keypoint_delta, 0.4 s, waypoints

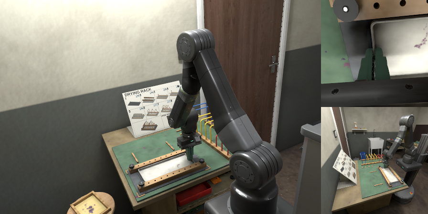R 81 657 934, -2 100 -1, -91 -2 -41, 2. Base. Camera 690, -4 37 93, 99 10 0

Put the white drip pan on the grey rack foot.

R500500500514500506486499493 B500499500
